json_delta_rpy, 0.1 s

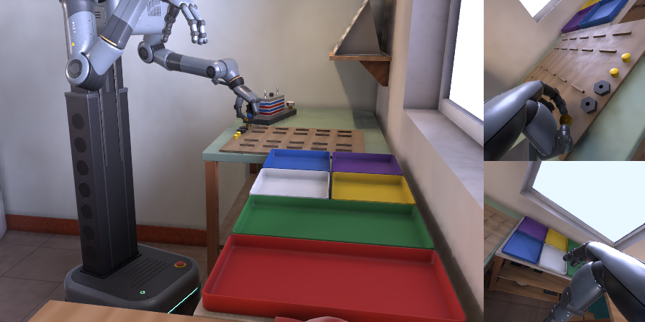R 454 -247 1161, 0 0 -100, 100 0 0, 96, tips 17 -13 122, 29 106 123, 6 107 125, -18 107 121. L 359 300 840, 0 0 -100, -100 4 0, 7, tips 17 -29 108, 25 -60 109, 6 -44 65, -13 -42 59. Base. Camera 1195 -1297 1198, -46 85 -28, 88 48 0

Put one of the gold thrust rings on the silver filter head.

{"left": {"position": {"x": -0.6, "y": 16.5, "z": 11.7}, "grip": 0.00}}
